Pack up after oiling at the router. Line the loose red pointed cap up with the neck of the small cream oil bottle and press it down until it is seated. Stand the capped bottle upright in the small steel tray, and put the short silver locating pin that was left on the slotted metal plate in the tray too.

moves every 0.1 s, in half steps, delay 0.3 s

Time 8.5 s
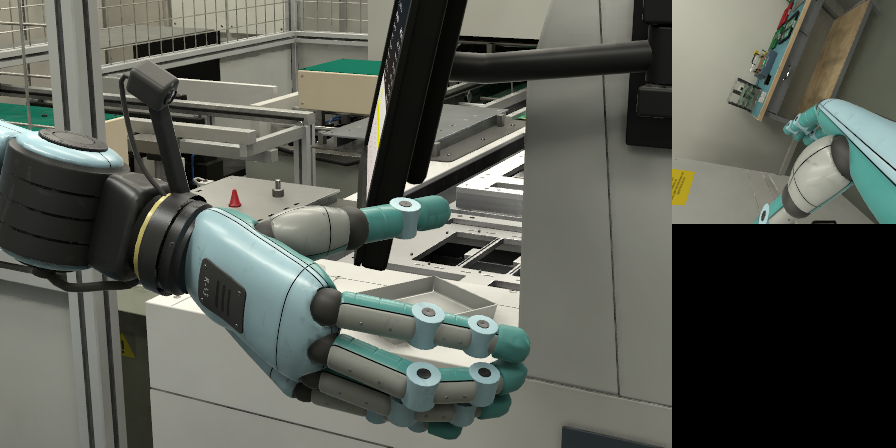C516 R523558408596504526523534409114t518487647i525624648m505625649r485625645l467623622e367537477

hold
Rm500498500
Ri497500500m500477498r500488501l500497501
Ri495500500m500448482r500451492l502474508
Ri494500499m502437454r502430465l507437495
Rm503455450r503442437l509429461
Ri498502499m502482466r503474449l506456446
Rm501496487l501489459
Rm500499493l500501485
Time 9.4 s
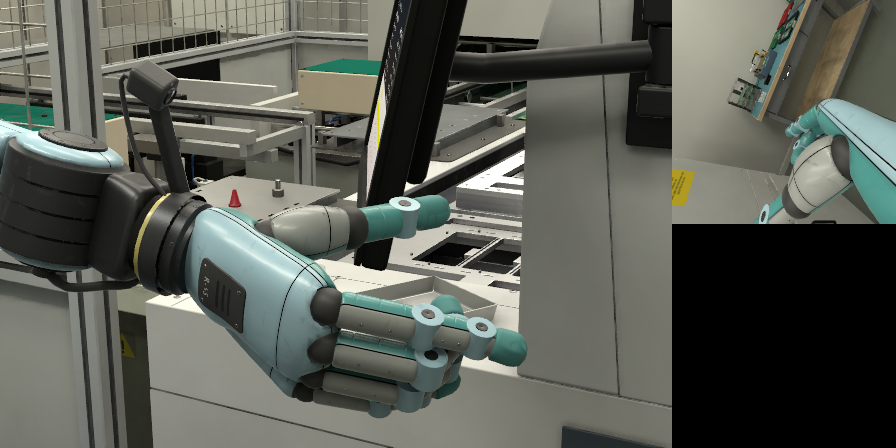C516 R522558408596504526523534409086t518487647i519621649m506561616r486560622l471572625e367537477

Ri499500500m500500494r500501495l500501494
R488498505498496503500t500503501i500496500l501501496
R468498511495488509500t500507501i500493500
R440498523489476515500t500510501i500491500
R418498533480466518500t500511500i500491500
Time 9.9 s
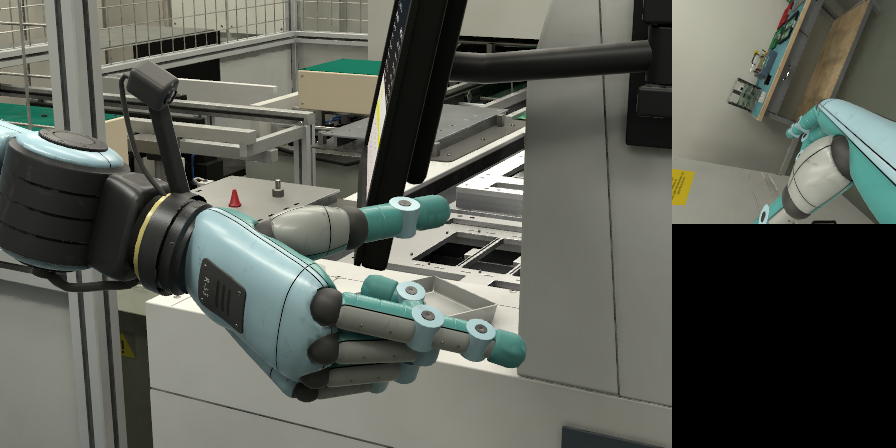C516 R522558408596504526523534409081t518487647i518620649m507552589r488548580l474546573e367537477

R399498545470456520500t500510500i500490500
R388498557459448518500t500510500i500489500
R383500568454442515500t500510500i500489500
R383500577449438512500t500511500i500489500
R387502587451436508500t500510500i500490500
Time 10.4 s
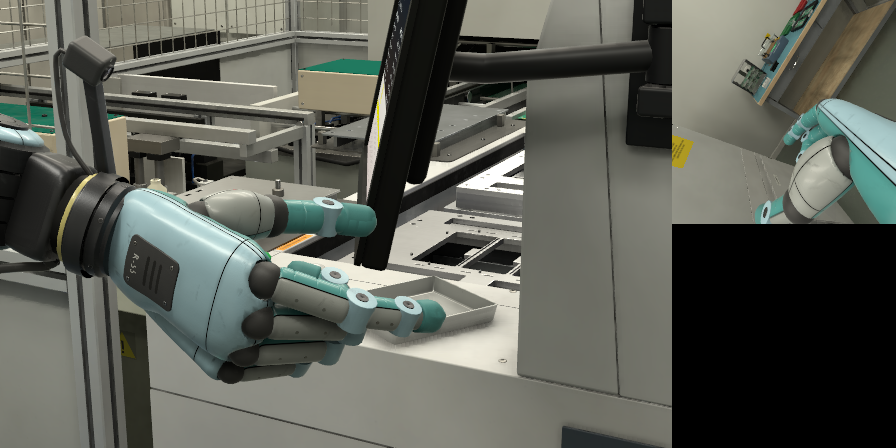C516 R509558414589517542537527411058t518503648i518605649m507552588r488548579l475547571e363536487

R393504595454434508500t500510500i500490500
R402508605461436507500t500510500i500489500
R411510612468438511500t500510500i500489500
R420512620474444513500t500510500i500495500
R431512626479446513500t500510500i500495500
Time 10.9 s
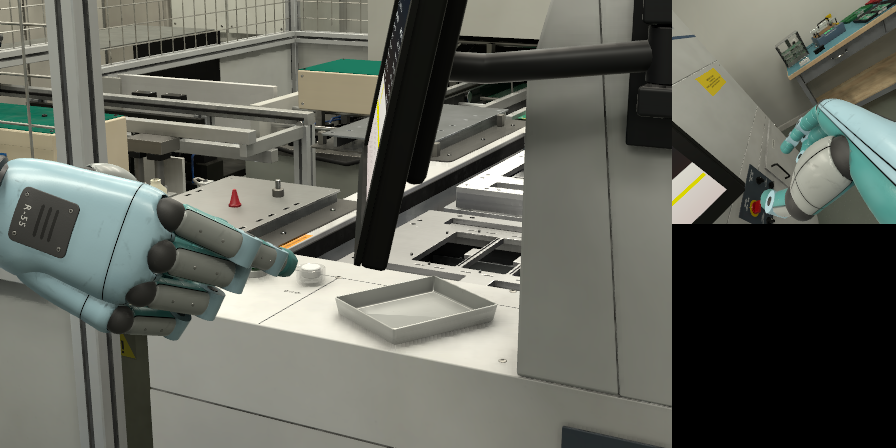C516 R486560431565541564569504427033t518519648i518588649m507552588r488548579l475547571e366543505

R441514632482450510500t500503499i500494499e434514517
R451516636483452509500t501512497i502482496m500500497r500500497l500500497e407512497
R461516635487458506500t500502500i500499500m500500501r500500501l500499500e384504472
R472516627488462505500t500502500i499500500m500500501r500500501l500500501e373508444
R479514620491468504500t499498501i498508502e369508414
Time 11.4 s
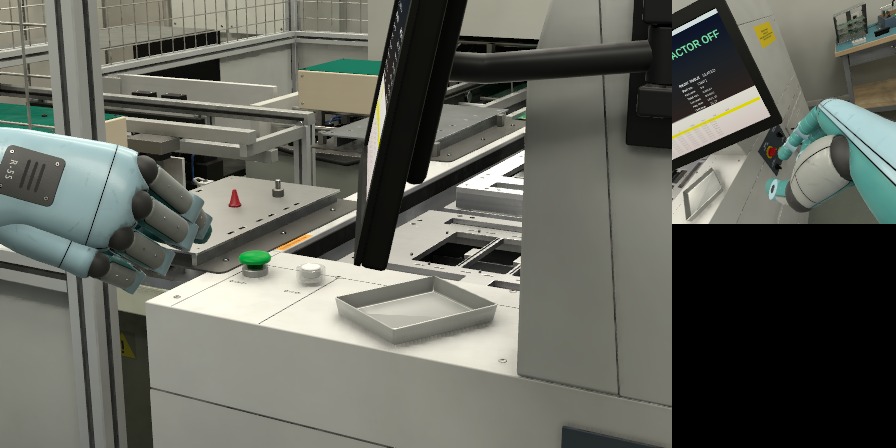C516 R470563456537556574590500456015t518531648i519576649m507552588r488548578l475547571e362548514

R485514609492472502500e378504392
R487514601495476501500e390498375
R491514594496478500500i500502500
R493512591496480500500
R496512590496482500500
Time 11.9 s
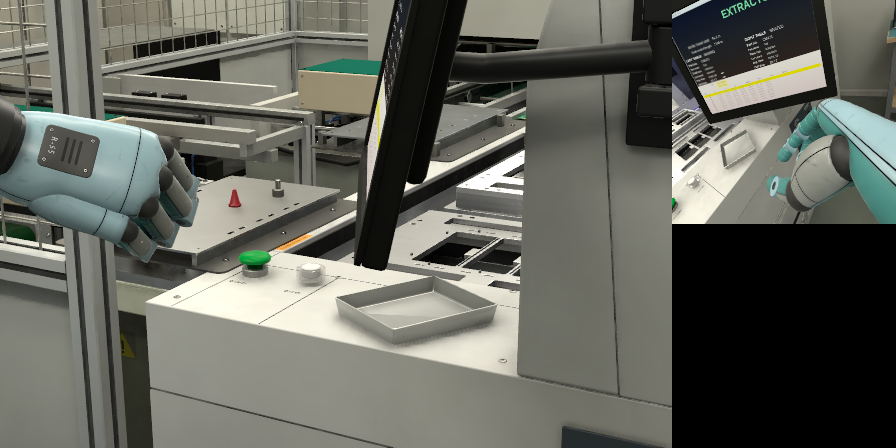C516 R465567480517563576598500478011t518535648i518576649m507552589r488548579l475547571e337550503

R496512590497482501500
R498514591498482499500
R499514592498482499500
R498514594498482499500
R500514599498482499500
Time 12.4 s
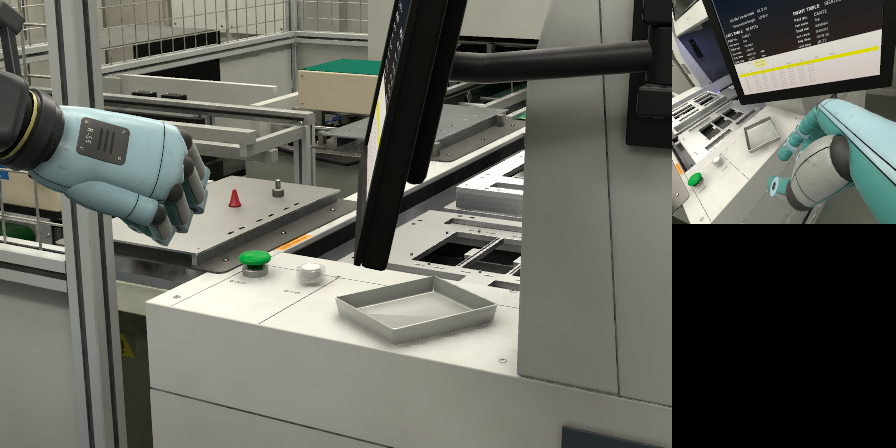C516 R463570498506565575600501491012t518535648i518577649m507552589r488548579l475547571e322549472

R500516607498482499500
R501516617498482499500
R502518627498480499500
R504520639498480499500
R506522647498480499500
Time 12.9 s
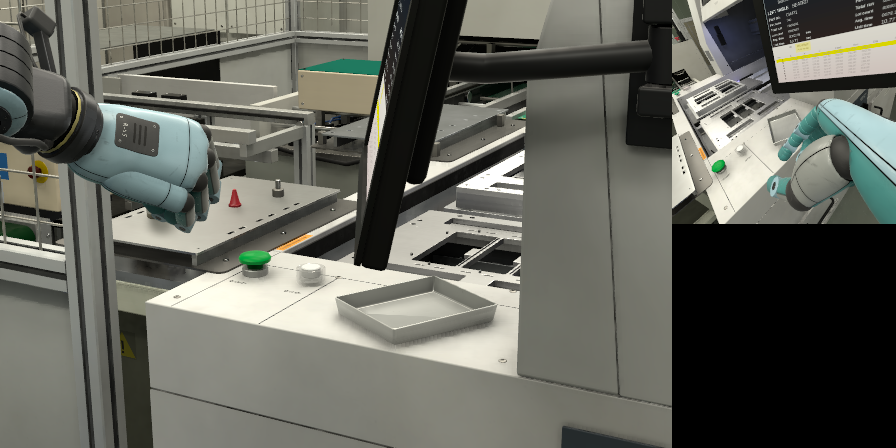C516 R463573517497567574600501504012t518535648i518577649m507552589r488548579l475547571e329544441

R506524652498480499500
R507524655501480498500
R509524656501480498500
R509526656501482498500
R510526654500482500500
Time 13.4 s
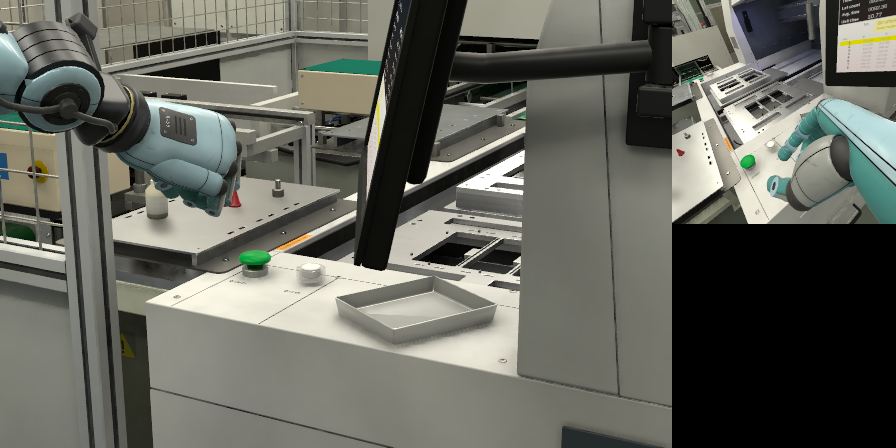C516 R464577544487569571599501517012t518535648i518577649m507552589r488548579l475547571e355532426

R510526654500484500500
R510526654500484500500
R510526654500486500500
R510526654501486498500
R510526654501486498500
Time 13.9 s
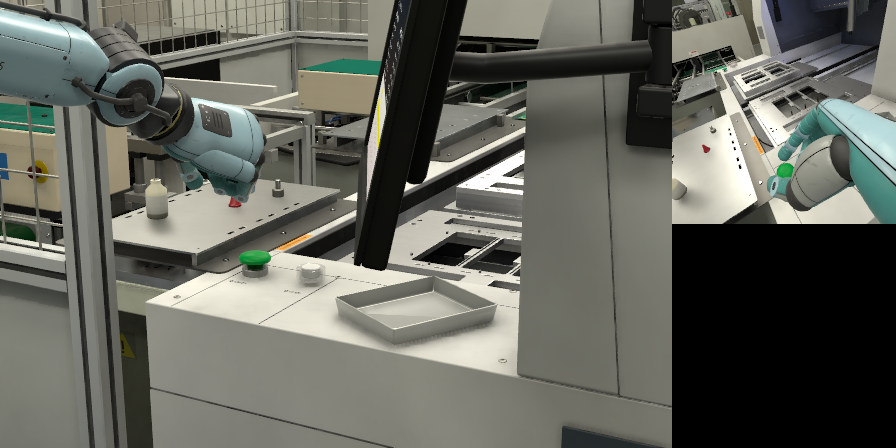C516 R466582573479570568596500529012t518535648i518577649m507552589r488548579l475547571e380523438

R508528653501488498500
R505530649500488500500
R504532644500490500500
R503530629500492500500
R500530611501492498500
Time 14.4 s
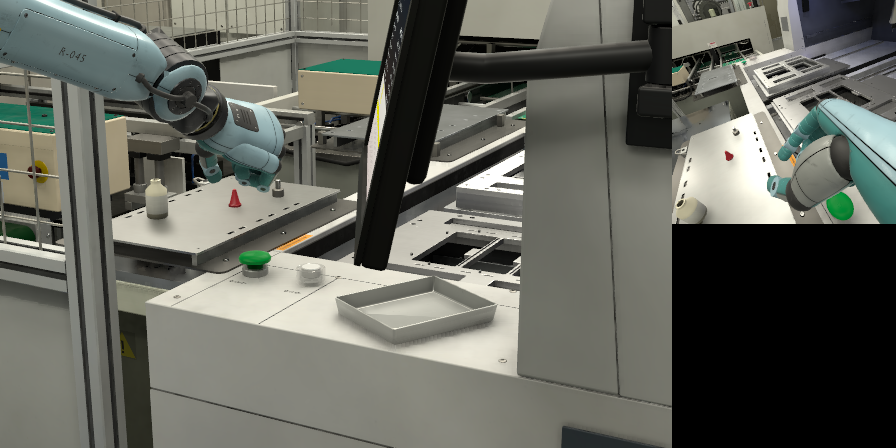C516 R468587603473571565592500538012t518535648i518577649m507552589r488548579l475547571e399520461

R497528584
R495526560
R494518538
hold
hold
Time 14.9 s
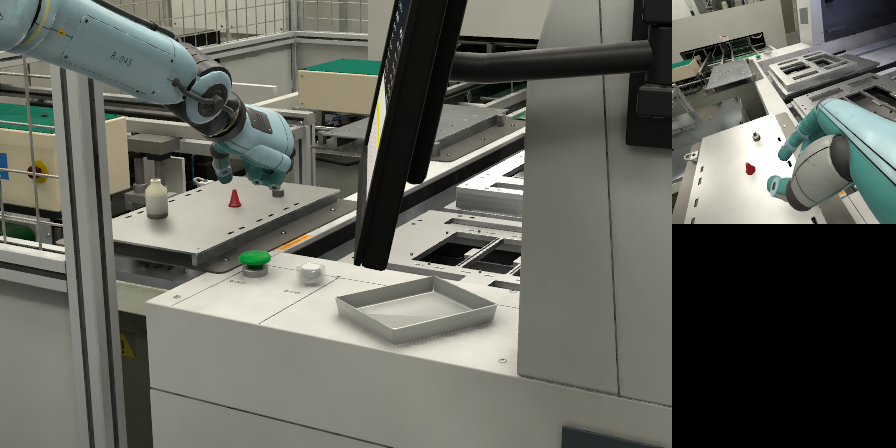C516 R469593625470572562590500543012t518535648i518577649m507552589r488548579l475547571e410522481

R499502502500500500500
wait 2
R498508511500498500500
R499516522500496500500
R497528537500492500500
R493534547500490500500
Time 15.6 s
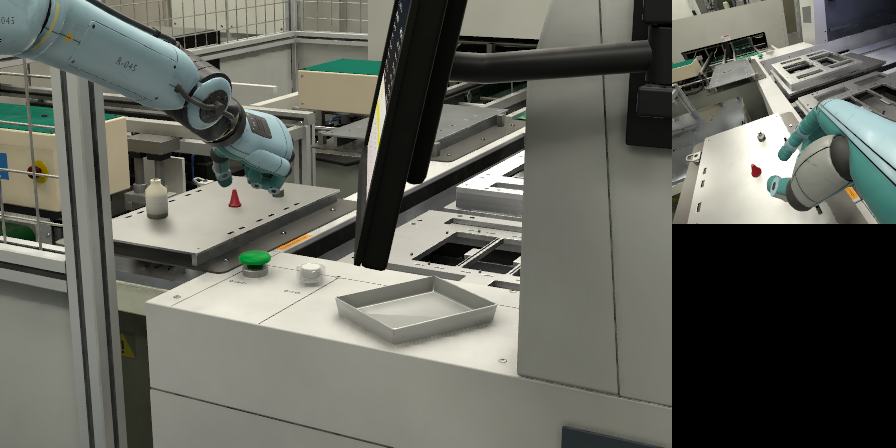C516 R468595628470572563590500544012t518535648i518577649m507552589r488548579l475547571e411523485

R491538555500490500500
R490538557500490500500
R489534551
R489526542502494501500t500501500i500499500
R489520531t500502500i500498500
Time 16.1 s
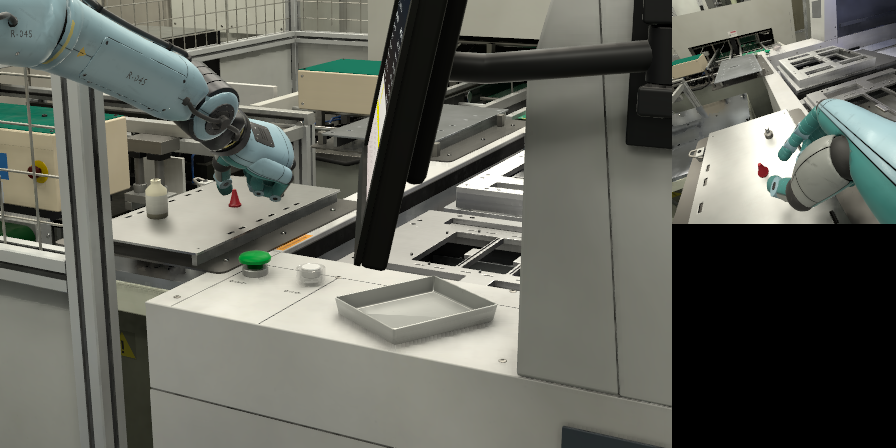C516 R467600635467572561588500548012t518535648i518577649m507552589r488548579l475547571e414527491

R492514521t501506499i501494499m500500498r500500498l500500498
Rt500501500i500499500m500499500r499500500l500500499
Rt500503499i500497499m500500499r500500499
Rt499498501i499502501m500500501r500500501l501500501
Rt500499501i500500501
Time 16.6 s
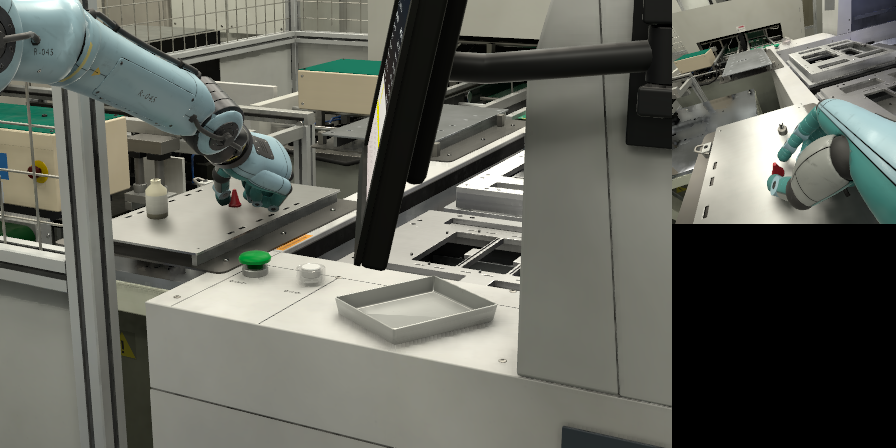C516 R465605643464572559586500551008t518537648i519574649m507552588r488548578l475547571e416532498

Rt500502501i500497501
Rt500505500i500494500
Rt500506500i501493500
Rt500505500i501493500
Rt500501499i500497499
Rt500505498i501493497m500500499r500500499l500500499
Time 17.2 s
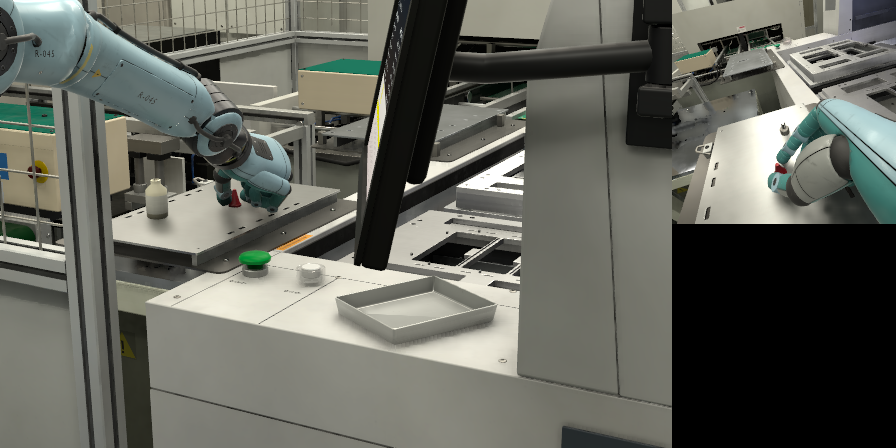C516 R465606644464572560586500551004t518540648i519570650m507552588r488548579l475547571e417532499

Rt501511496i502490495m500500496r500500496l500500497
Rt501513496i502489496
Rm500500496r500500496l501501497
Rm500500496r500500497l501501497
Rm500500496r500500497l501501497
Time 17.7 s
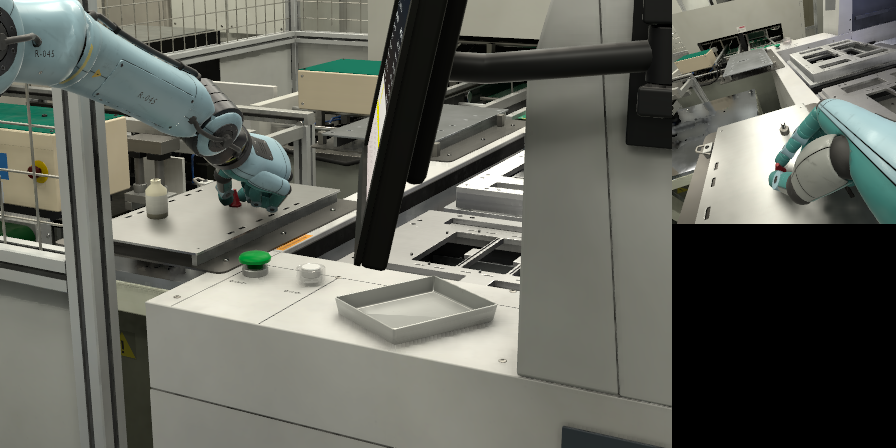C516 R465606644464572560586500551000t518541648i519566649m508552587r488548577l475547570e417532499

Rt502511497m500500496r500501497l500500497
Rm500500496r500501497l500500497
hold
R498498499m500500497r500501497l500501497
R498486499
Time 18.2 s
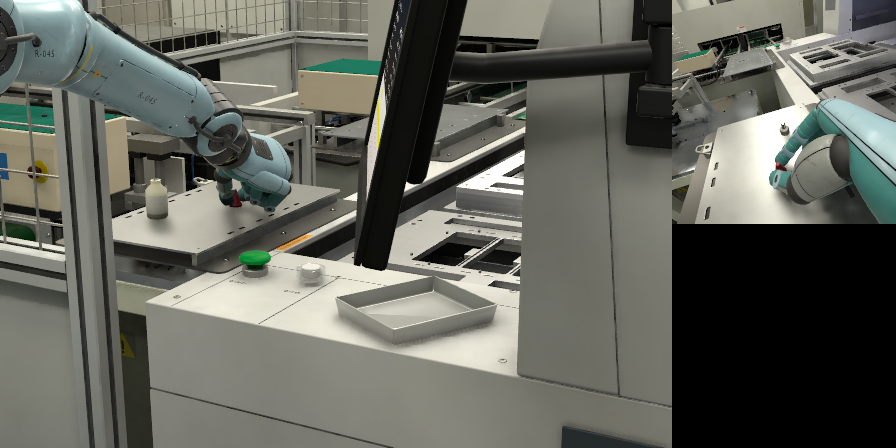C516 R465606644464572560586500551000t518542648i519567649m508552580r488548572l475548565e417532499

R497472498m500501497r499501498
R493450496500496500500
R484434491500490500500r499502499l500501500
R463422481500476500500
R440418467500462500500
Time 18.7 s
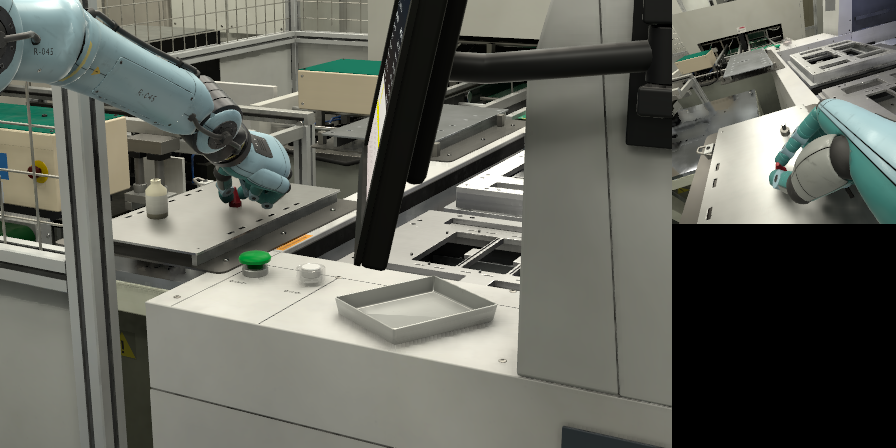C516 R465604644464572560586500551000t518543648i519567649m508553576r488549568l474549561e416531498

R419432457500448500500
R406448450500440500500
R409470454500442500500e491516472
R420484458500448500500
R438496468502458501500
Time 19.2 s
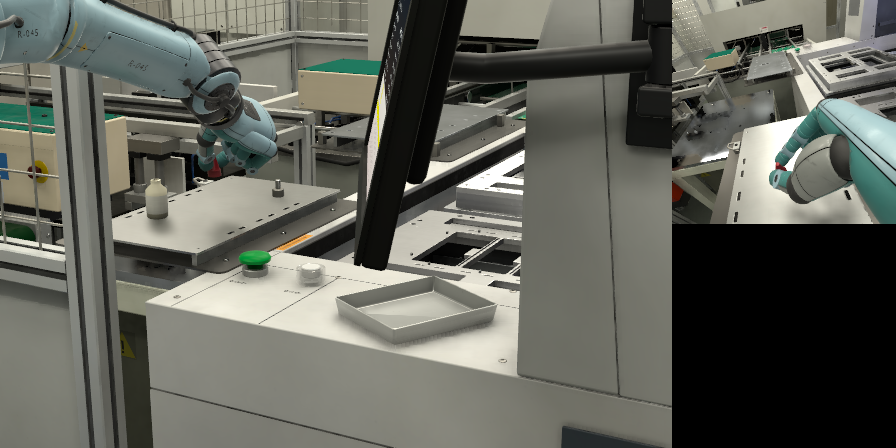C516 R457590639455572553576500565000t518543648i519567649m508553575r488551567l474550561e414529492

R454500475502468501500
R471502486
hold
Rt503511496
R498500499499498502500
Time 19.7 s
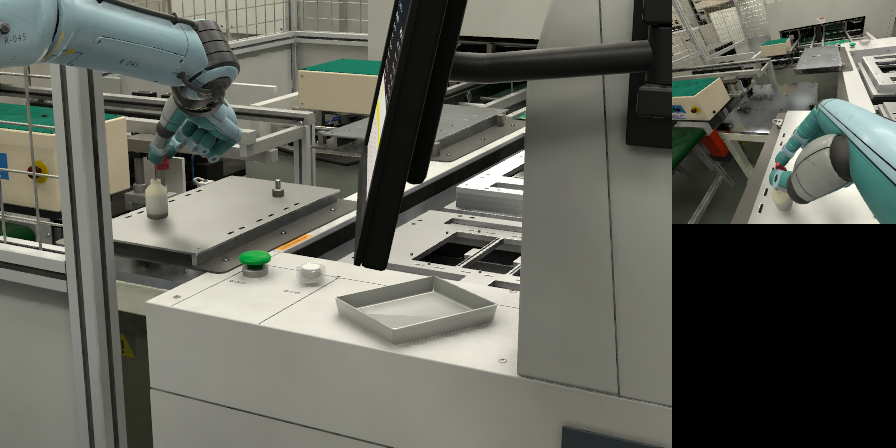C516 R441587631441572536551499586000t518543648i519567649m508553575r488551567l474550561e412531488

hold
hold
R501506498
R503512499
R503516499
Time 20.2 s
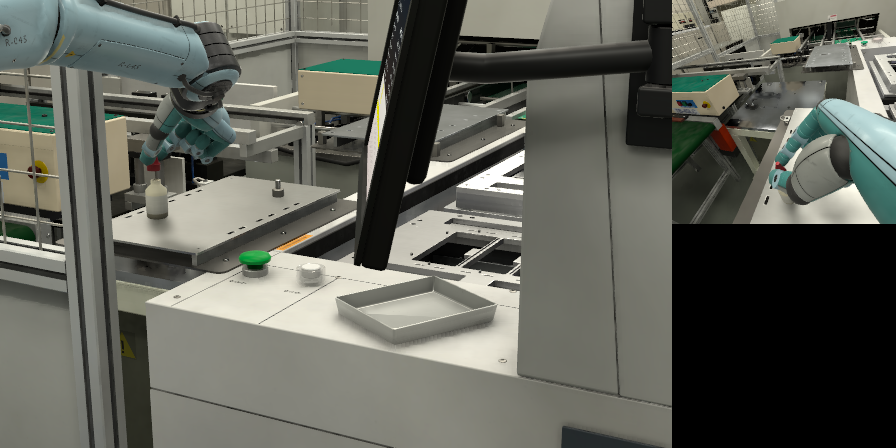C516 R439587630439572533547500588000t519543647i519567649m508553575r488551567l474550561e413532488

R502514501
R500512500
R500514500
R500514500
R500516500
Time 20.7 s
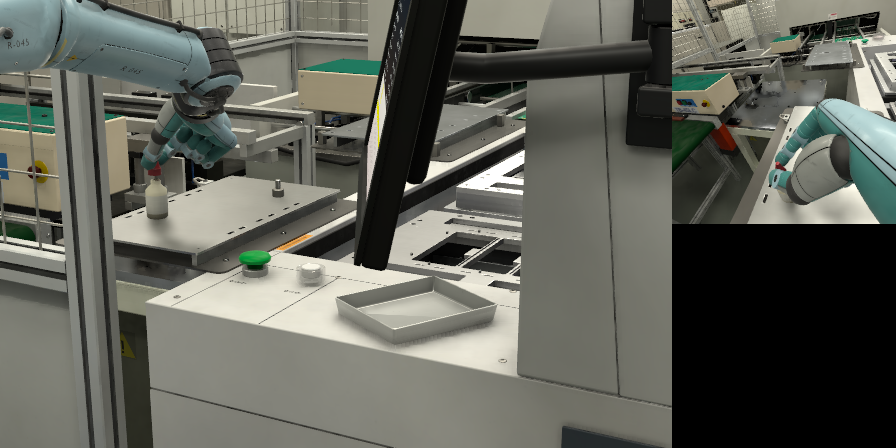C516 R439589630438572533547500588000t519543647i519567649m508553575r488551567l474550561e413532488

R500514500
R500516500
R500514500
R500516500
R498518499
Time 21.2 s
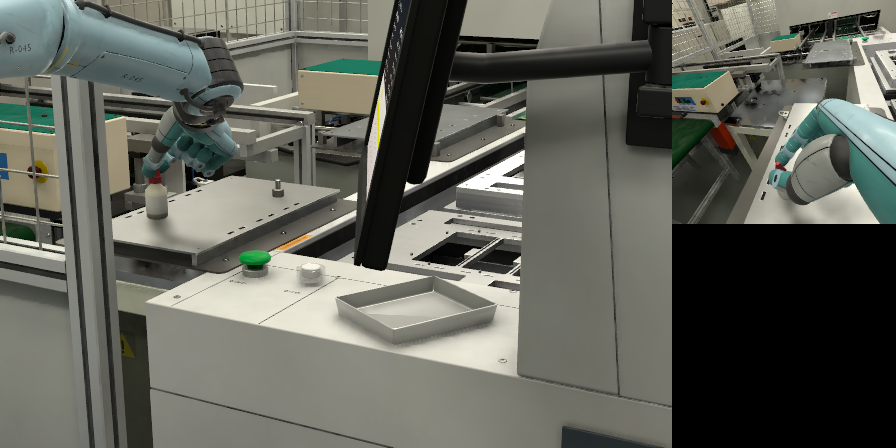C516 R439592630439572533547500588000t519543647i519567649m508553575r488551567l474550561e413533488

R498520499
Rt499510497
hold
hold
R498506499
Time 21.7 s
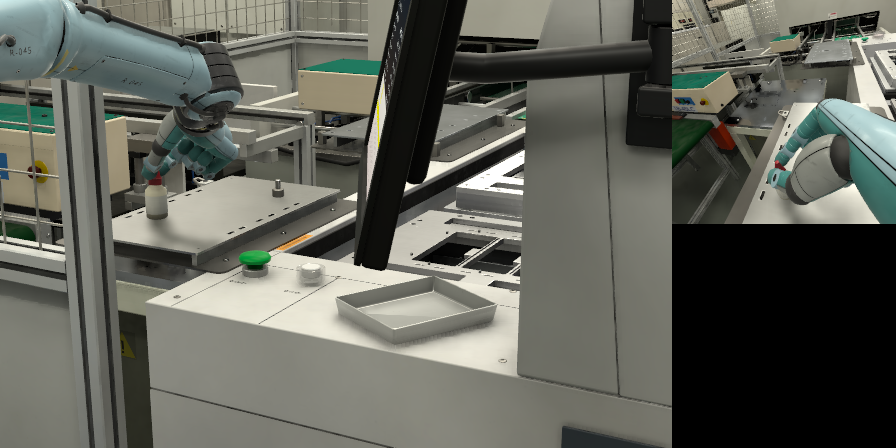C516 R439593630439571534547499588000t521543647i520567649m508553575r488551567l474550561e413533488

R498494499
R500480500
R504468500498502499500
R520452502499510497500
R539442504499518497500
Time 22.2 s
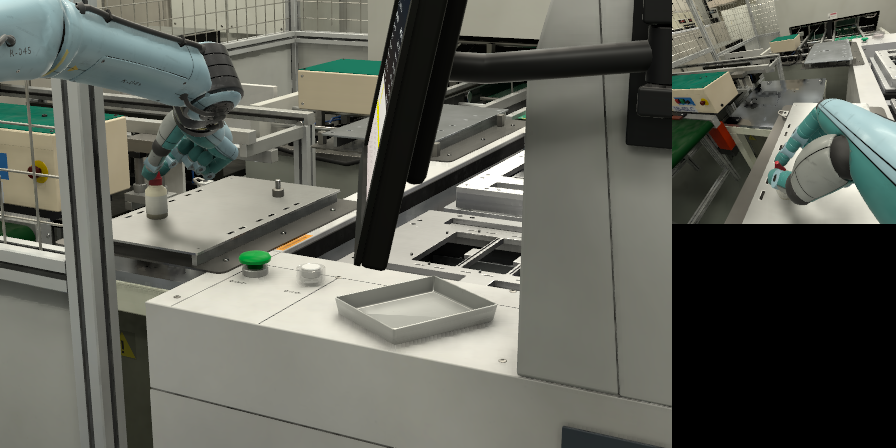C516 R439592630439571533547500588000t520543647i520567649m508553575r488551567l474550561e413533488

R570442504498532496500
R596446503498546496500
R617460501496558495500
R625472497496566495500
R622482490496568495500
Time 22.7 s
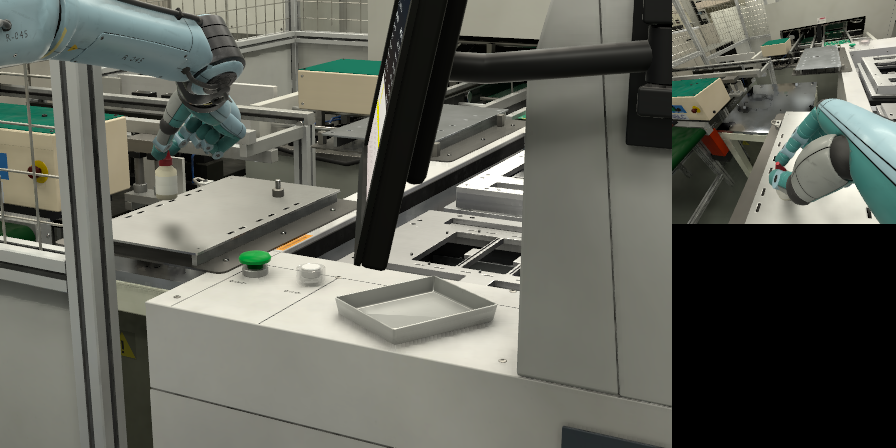C516 R445584631442572537554500584000t519543647i519567649m508553575r488551567l474550561e413530487

R613490485496568495500
R601494478498568496500
R590496474498566496500e491490495
R581498469499566497500e490508494
R578500462499568497500e490522497
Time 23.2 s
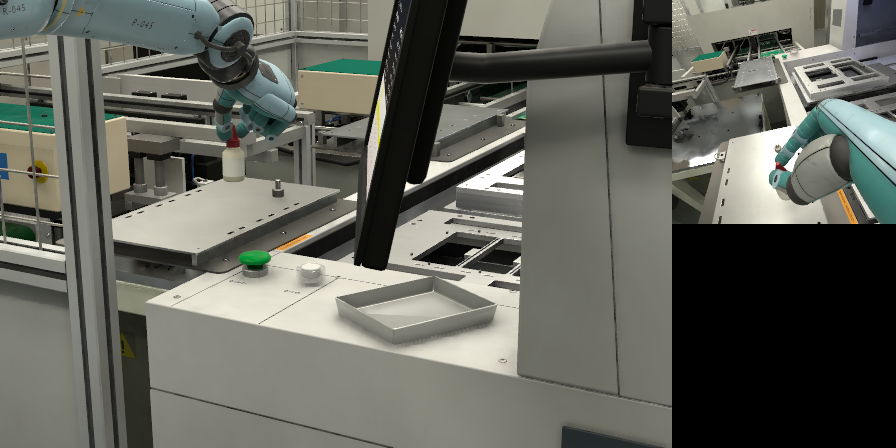C516 R469579630463575555584501555000t518543647i519567649m508553575r488551567l474550561e413525486

R576502454499570497500e491528499
R574506448499574497500
R570506444500576496500
R565508441502576497500
R561508439502576497500
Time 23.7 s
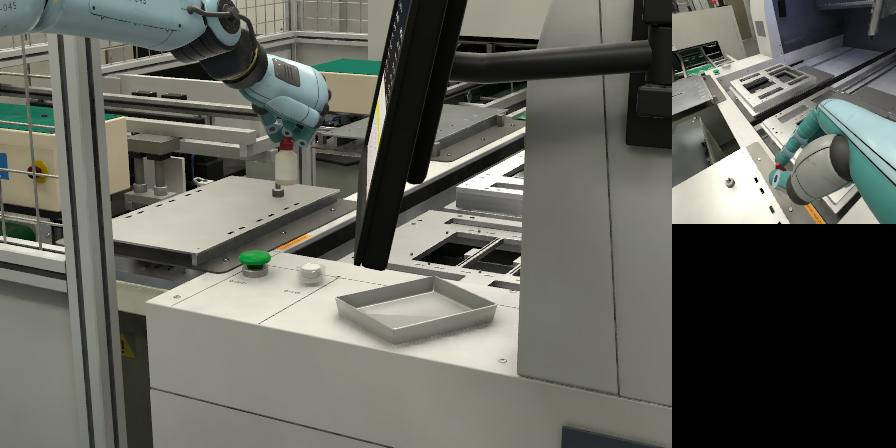C516 R487579624490576564599502513000t518543647i519567649m508553575r488551567l474550561e411525485

R557510434502576497500
R553510429502576497500
R550512427500576496500
R547512423500576496500
R545514420499576497500
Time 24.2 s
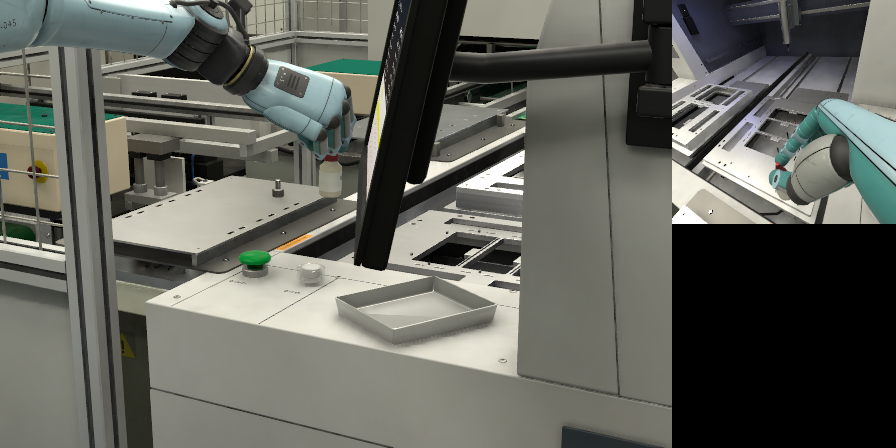C516 R501580612523575562593501464000t518543647i519567649m508553575r488551567l474550561e411530487

R542512413501576498500
R540510408499576497500
R538510399499576497500
R537508394499576497500
R535508388499576497500
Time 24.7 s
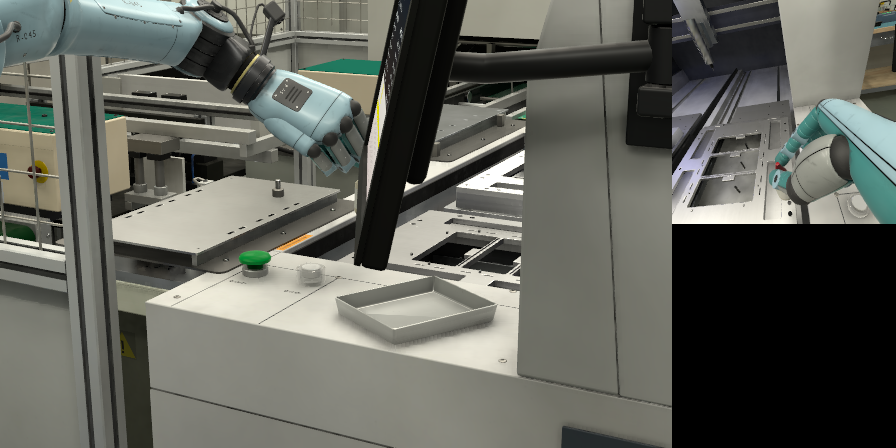C516 R512583596552574544564501423000t518543647i519567649m508553575r488551567l474550561e414533494

R535508384499576497500
R535512384498572499500
R533516387498566499500
R529522403498556499500
R526532425497544501500
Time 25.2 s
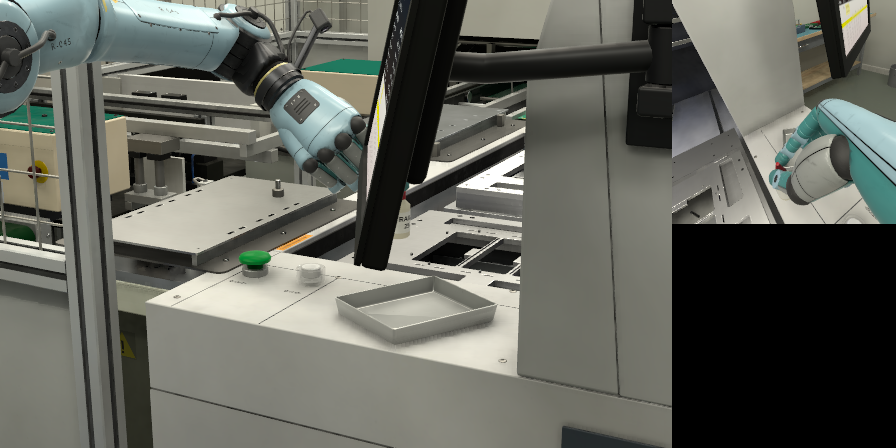C516 R520584574568572514519501402000t518543647i519567649m508553575r488551567l474550561e420536500

R519540448497530501500
R512544472e518526508
R505544487e509532505
R500538496e503536502
R498530499e502530501
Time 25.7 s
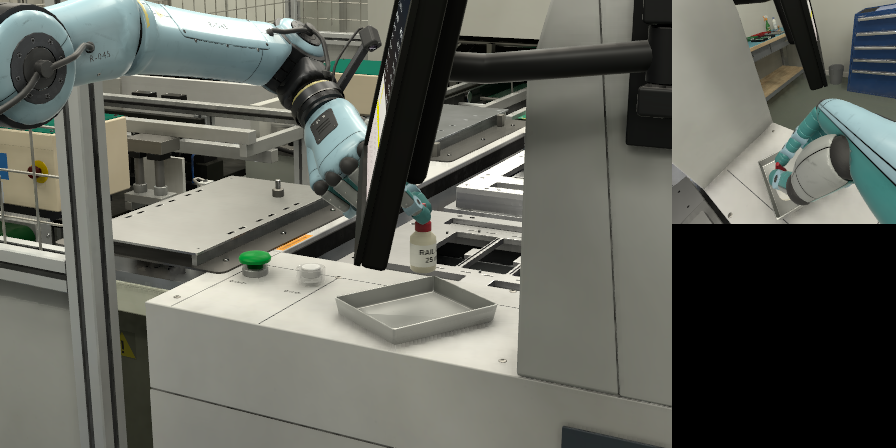C516 R526588555569572489483501401000t518543647i519567649m508553575r488551567l474550561e427539503

R498522499e500524500
R500514500
hold
hold
Rt502511497i501489496
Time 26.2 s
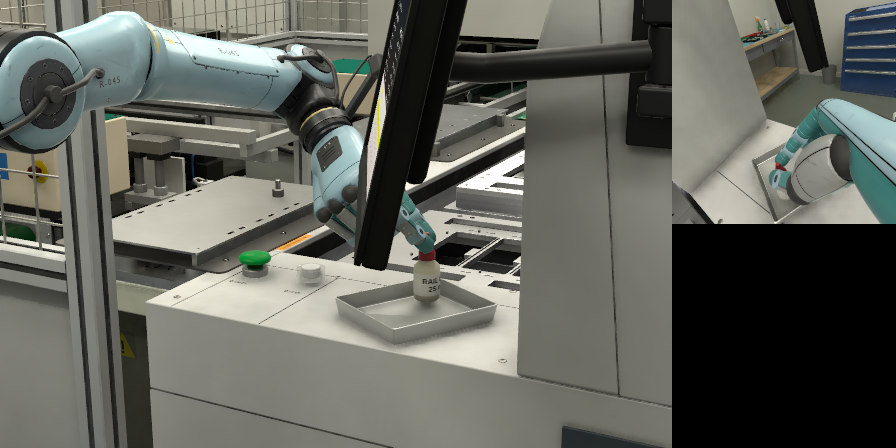C516 R526596553568572486480500402000t518543647i519567649m508553575r488551567l474550561e428545503

hold
hold
Rt501506499i501494498
Rt500501500i500499500
Rt500499500i500501500
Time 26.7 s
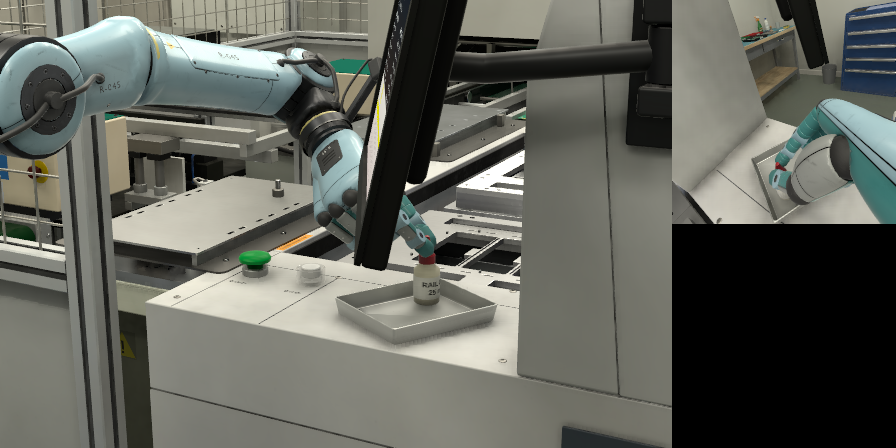C516 R526596553568572486480500402000t519543647i519566649m508553575r488551567l474550561e428545503

hold
Rt500499500i500501500
Ri500501500
Rt500496500i499505500
Rt499493499i498509499m500499506r500499502l501498503
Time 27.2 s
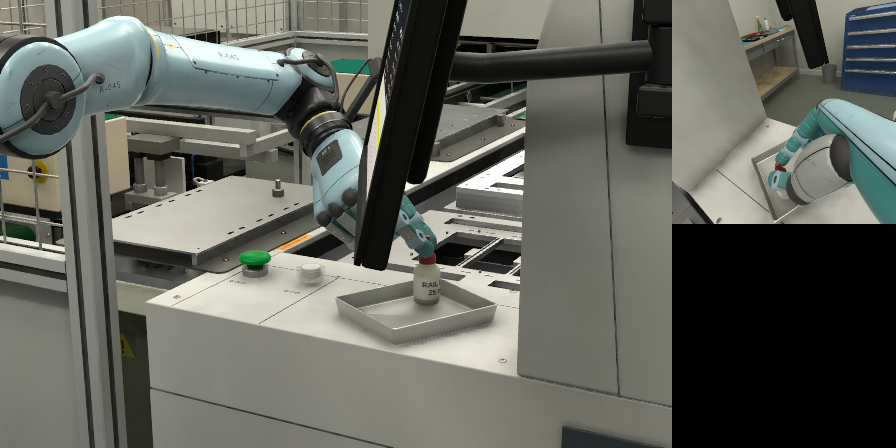C516 R526597553568572486480500402002t519541648i519568649m508553575r488551567l474550561e428545503

Rt499494500i499507500m500499505r500498508l500499503
Rt500498500m500499509r500499506l501498507
Rt500501500m500500505r500500503l500499504
Rt500502500i500499500m500501505r500500502l500500503
Rm500500503r500500502l500500502
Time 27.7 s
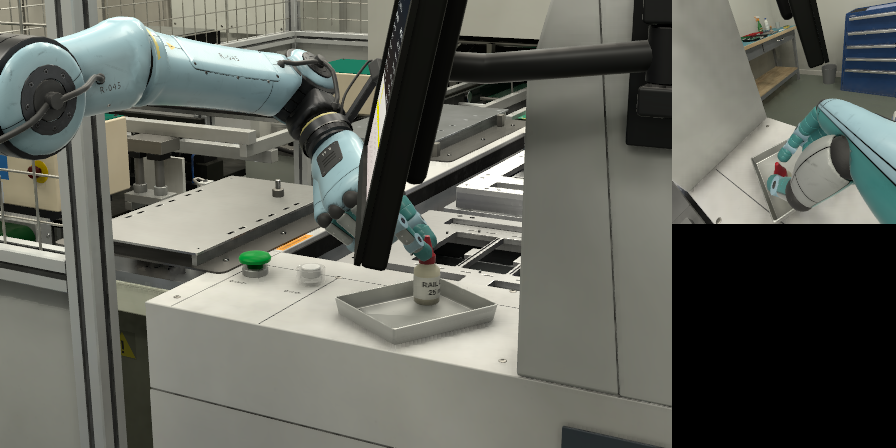C516 R526597553568572486480500402011t518535647i518576649m508552579r488550570l474548563e428546503

Rm499500503r500500502
Rm499500502r500500502l501500502
Rm500500502
Rr500499502l501500501
R495494501t500498500i500501500m500500501l501499501
R485486503
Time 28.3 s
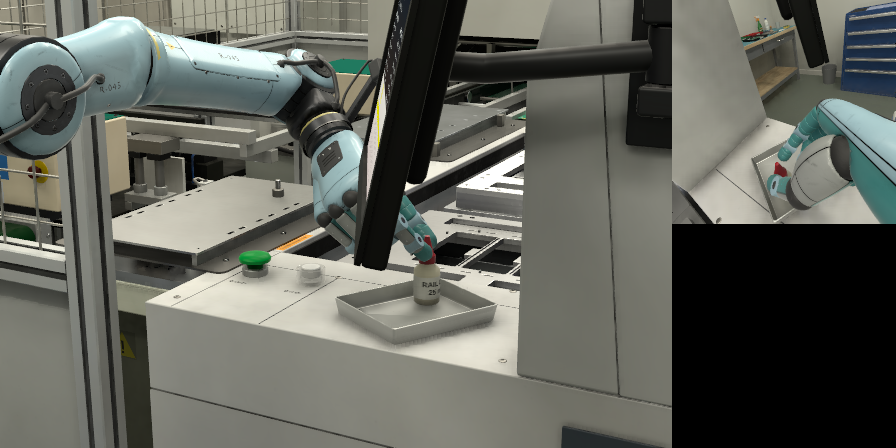C516 R526597553568572486480500402010t518536648i518576649m507552587r488549577l474547570e428546503

R473472510500496500500r500499501
R460458521500490500500
R454454538500476500500
R454460559500460500500
R460474576502444501500
R466486586501434503500
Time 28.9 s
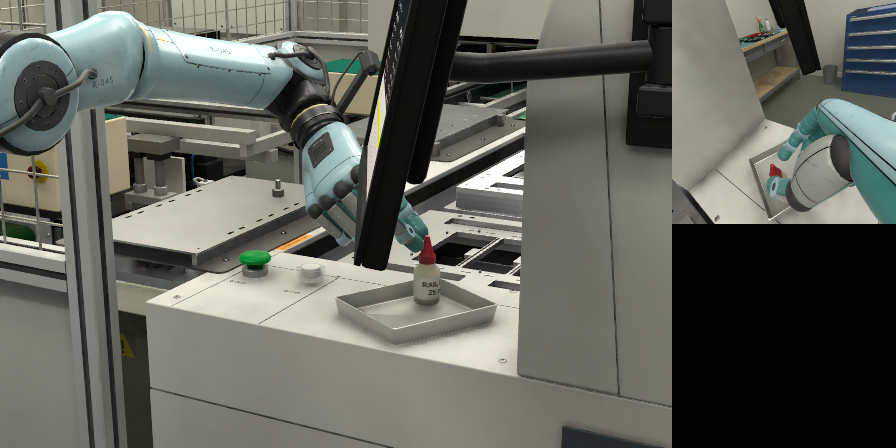C516 R523594555568572487482500402013t518534648i518577649m507552588r488548579l475546571e426544502

R470492591501430503500
R472496595499428502500
R474498596499428502500
R473500598499426502500
R472500599501426503500
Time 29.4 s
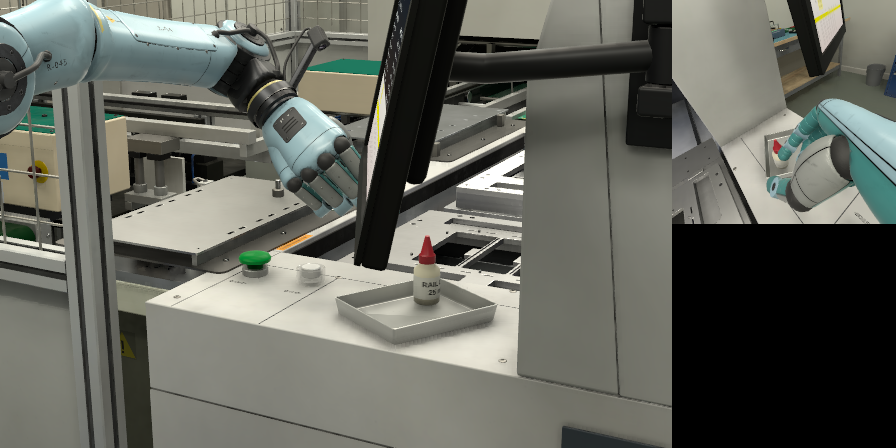C516 R515588570568573511517500401013t518534648i518577649m507552588r488548579l475546571e418540497

R471498601501426503500
R468500602501426503500
R466500601499426502500
R464502602499426502500
R461502602499426502500
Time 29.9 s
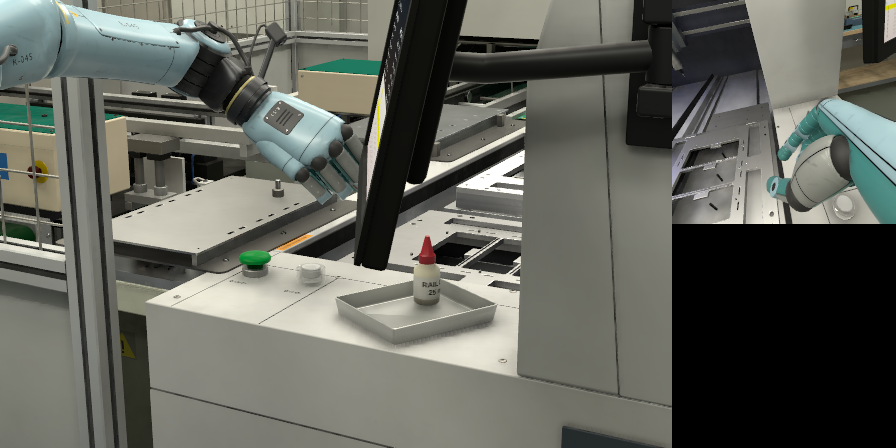C516 R510588591553574541561500421013t518534648i518577649m507552588r488548579l475546571e413538491

R458502603499428502500
R457502602500428500500
R455504601500426500500
R455508601502426501500
R453510600502428501500
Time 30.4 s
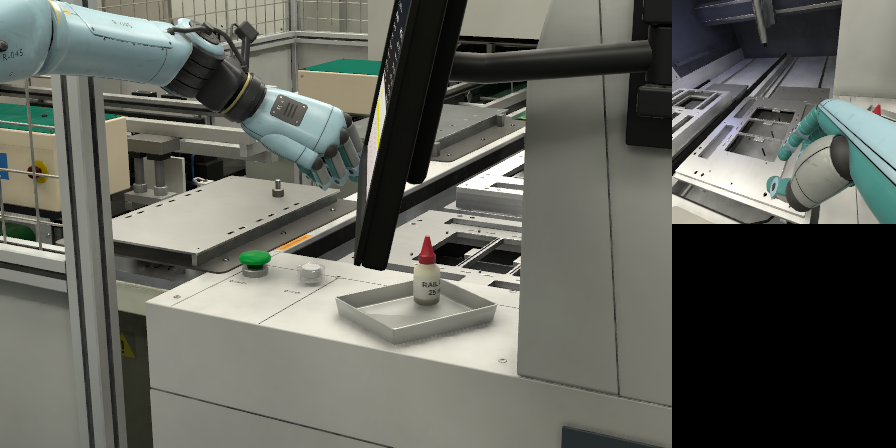C516 R501589612527576559591500459013t518534648i518577649m507552588r488548579l475546571e412536489

R452512597502430501500
R455518592503436499500
R463522583504448500500
R470526568504460500500
R480526551504474500500
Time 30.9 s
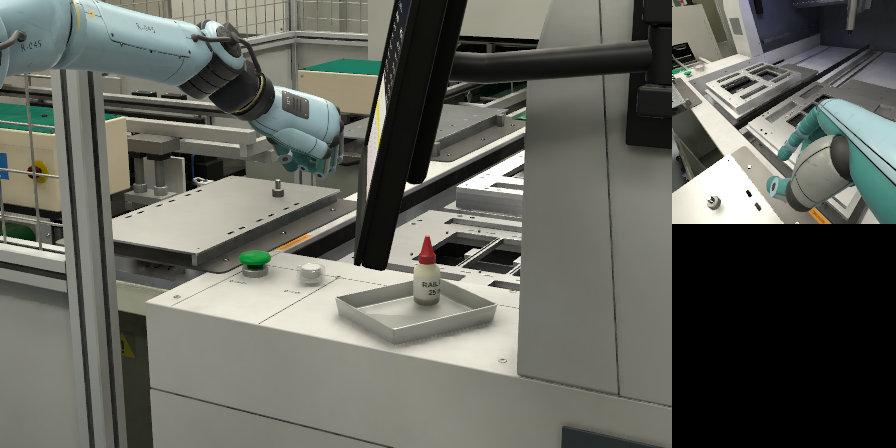C516 R490591633495577564600500507013t518534648i518577649m507552588r488548579l475546571e415534494

R487522534
hold
hold
hold
hold
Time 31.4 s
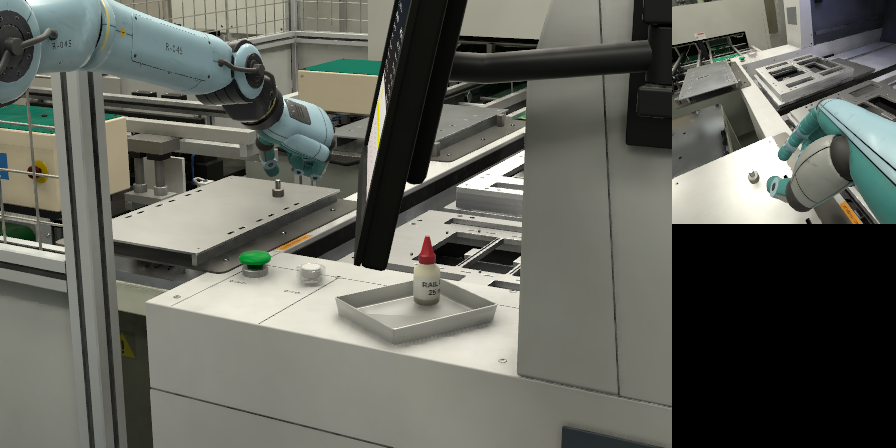C516 R484596645479576561594500533013t518534648i518577649m507552588r488548579l475546571e420534502

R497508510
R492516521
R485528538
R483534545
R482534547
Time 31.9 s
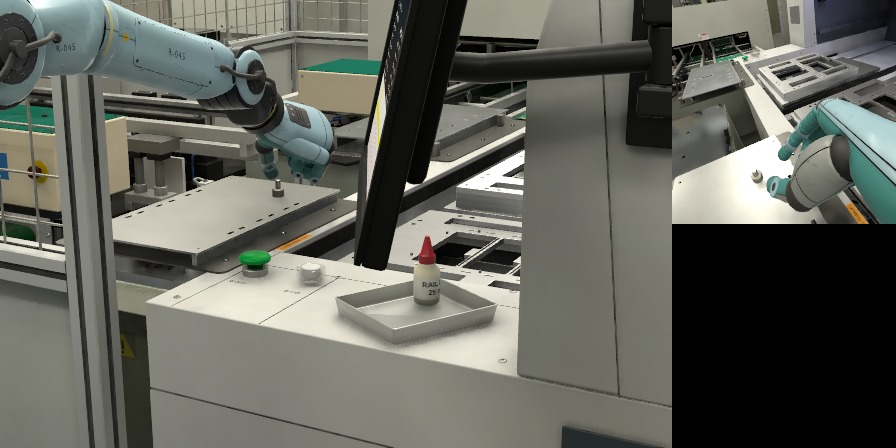C516 R483597647478575562594500534013t518534648i518577649m507552588r488548579l475546571e420534503

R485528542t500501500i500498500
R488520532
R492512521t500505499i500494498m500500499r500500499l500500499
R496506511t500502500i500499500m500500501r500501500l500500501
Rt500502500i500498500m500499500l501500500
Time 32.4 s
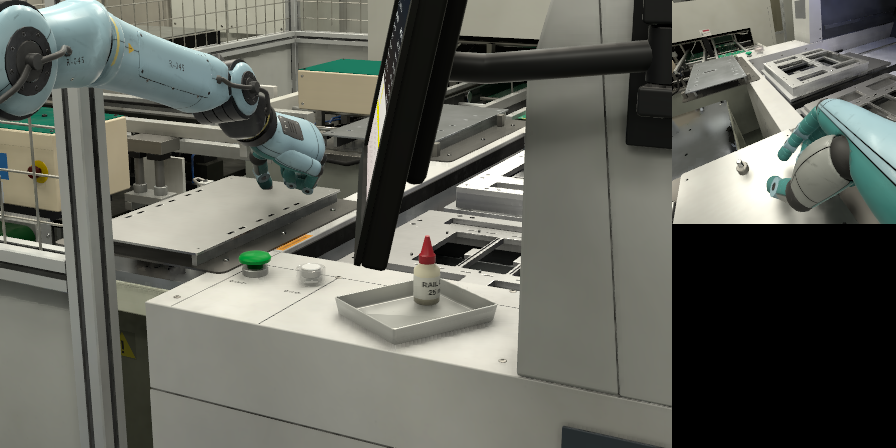C516 R480603655478576562594500534012t518534648i518576649m507552588r488548579l475546571e421538510

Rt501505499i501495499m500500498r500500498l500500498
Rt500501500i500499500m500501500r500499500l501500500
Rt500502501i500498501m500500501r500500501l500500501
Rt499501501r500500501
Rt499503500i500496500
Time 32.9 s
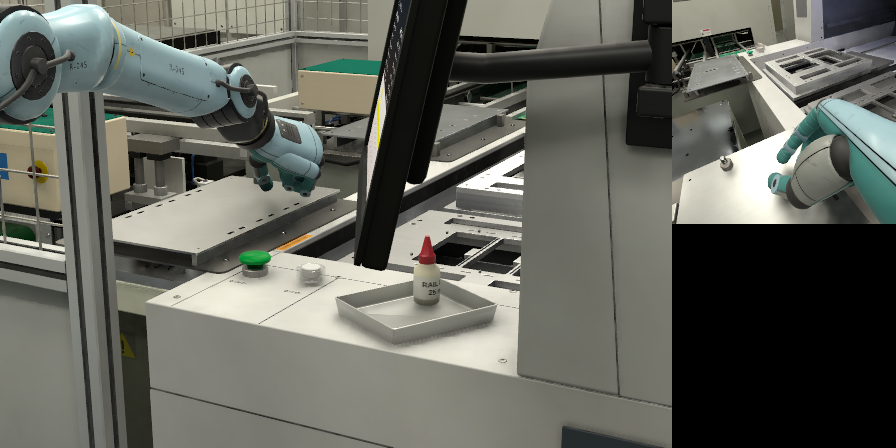C516 R480604657478575562594500534004t518539647i519570648m508552587r488548577l475546570e421539512

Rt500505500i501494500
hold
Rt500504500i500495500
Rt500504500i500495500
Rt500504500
